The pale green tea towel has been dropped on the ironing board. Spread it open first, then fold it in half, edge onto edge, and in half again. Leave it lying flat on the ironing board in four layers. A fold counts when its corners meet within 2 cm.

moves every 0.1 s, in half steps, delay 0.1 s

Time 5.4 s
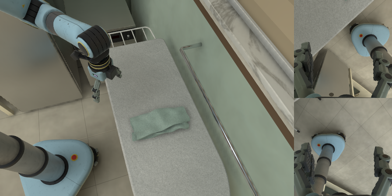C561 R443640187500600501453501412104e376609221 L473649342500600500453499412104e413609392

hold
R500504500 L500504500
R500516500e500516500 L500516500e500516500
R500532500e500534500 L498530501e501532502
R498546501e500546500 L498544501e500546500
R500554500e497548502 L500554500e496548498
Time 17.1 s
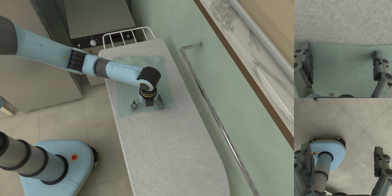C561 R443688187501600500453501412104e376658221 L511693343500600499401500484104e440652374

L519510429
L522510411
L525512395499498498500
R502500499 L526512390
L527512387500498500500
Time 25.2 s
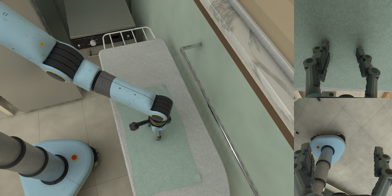C561 R443650187501600500453501412104e376619221 L520691314500600500526500403052e448610339

L498510501
L498512501500500500490
L497512499499500503490
L497510499500498500490
L496512500500498500490
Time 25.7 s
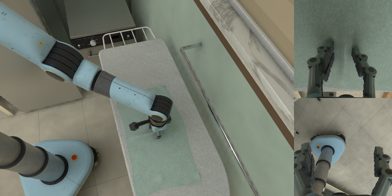C561 R443650187501600501453501412104e376619221 L521691314500600500526500403032e448609338

L497512502500500500490
L496512500500500500490
L496510500500500500490
L496512500500500500491
L496512500498500501493
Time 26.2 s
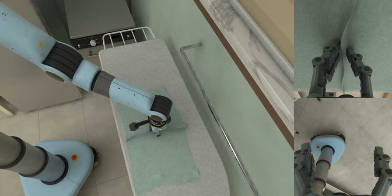C561 R443650187501600501453501412104e376619221 L520691314501600500526500403009e448610339

hold
L497510499
hold
L497512499
hold
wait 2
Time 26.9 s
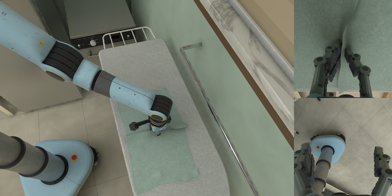C561 R443650187501600500453501412104e376619221 L520691314500600499526499403005e449609339

hold
L496490505
L494468513
L492442530500500500495
L485432546
L480440565500500500500
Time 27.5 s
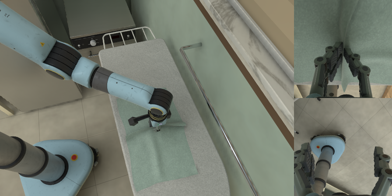C561 R443650187500600501453501412104e376619221 L519682319500600499526499403003e444615346

L476456581
L474474594
L473484597
L471492598
L471496598
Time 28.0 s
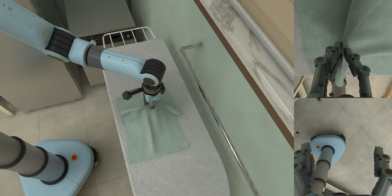C561 R443650187500600501453501412104e376619221 L513675342501600500526499403003e437618368

L471498598
L471498598
L471498598
L471498598
L473498597
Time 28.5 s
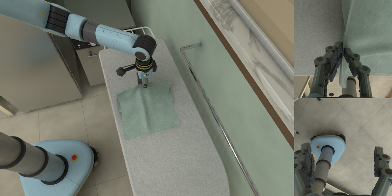C561 R443650187500600501453501412104e376619221 L506675367500600500526500403003e430612392

L473498597
L473496597
L472496595
L472500595
L473504597
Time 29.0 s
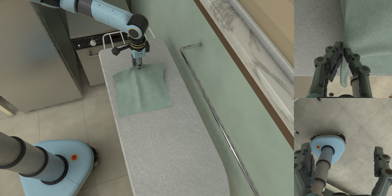C561 R443650187500600501453501412104e376619221 L499675391500600499526499403003e424597412

L473512597502500499500
L472520595
L473530588
L477538583
L480540572
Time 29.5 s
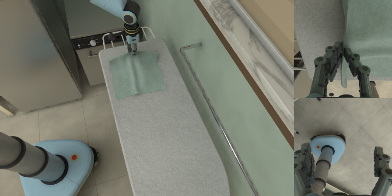C561 R443650187500600501453501412104e376619221 L493682415500600499526499404003e421589419

L481534562
L483526550
L487516538
L494508522
L498502508
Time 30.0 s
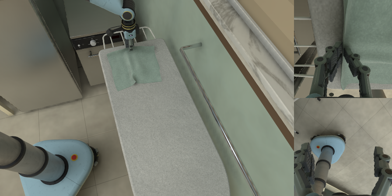C561 R443650187500600500453501412104e376619221 L490688426500600499526499404003e421591418

hold
hold
hold
L500498500500500500537
hold
hold
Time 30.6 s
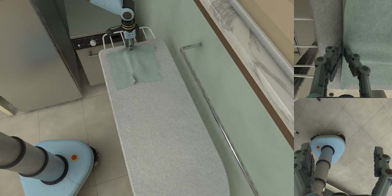C561 R443650187500600500453501412104e376619221 L490688426500600500526500404009e421591418

hold
hold
hold
L500496500
L499478498
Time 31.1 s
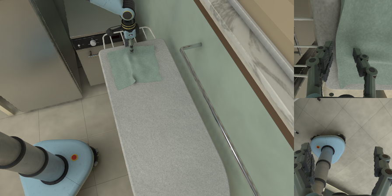C561 R443650187500600500453501412104e376619221 L490688426500600500526500404040e421591418

L502458492
L508450470500512500503
L511456447500526500507
L513470439498546501500
L513482444499562503503
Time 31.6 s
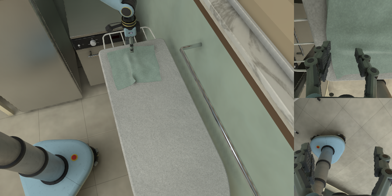C561 R443650187500600500453501412104e376619221 L491678418501600500509500400047e422581423

L511492452499570503500
L509494456501572502503
L508492458500570500500
L508492458500570500503
L509492460500570500500
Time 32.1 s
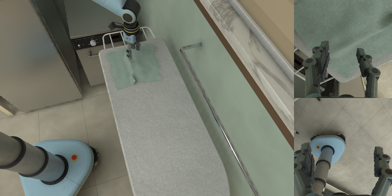C561 R443650187500600500453501412104e376619221 L494676406500600500449500414057e422586420

L509494460501570502503
L510494457501570502500
L510492454498570501504
L510492450498564501500
L509492453500554500500
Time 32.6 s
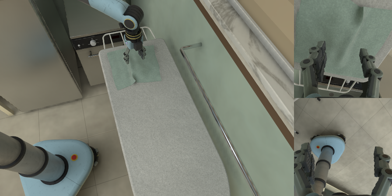C561 R443650187500600500453501412104e376619221 L497674395500600500409499459064e423592416

L507496468500532500500
hold
hold
hold
hold
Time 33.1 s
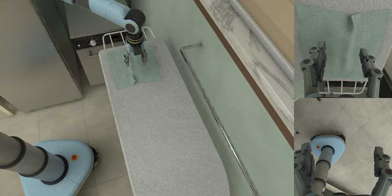C561 R443650187500600500453501412104e376619221 L497674391500600500404499472064e424595414

L498520504500500500524
L496544509
L497560511
L498560513
L498556513502500499500
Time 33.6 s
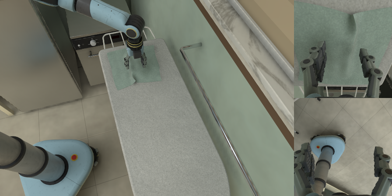C561 R443650187500600500453501412104e376619221 L497684393499600499404499472065e423602408

L497548511
L497536506
L499526505
L499514503
hold
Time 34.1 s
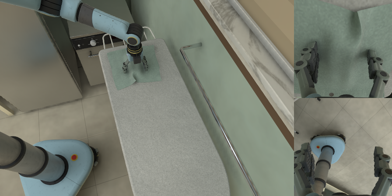C561 R443650187500600500453501412104e376619221 L497692395500600500404500472088e423606404

L498504501
hold
L498504501500500500508
L499506498
L500506496499500503515
L503506489
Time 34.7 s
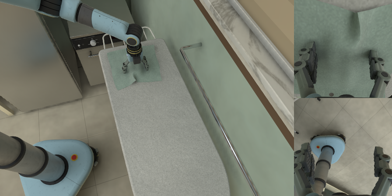C561 R443650187500600500453501412104e376619221 L497693395500600500404500472098e423607403

L506504483500500500500
L510502469
L514502452
L520502431
L524502414
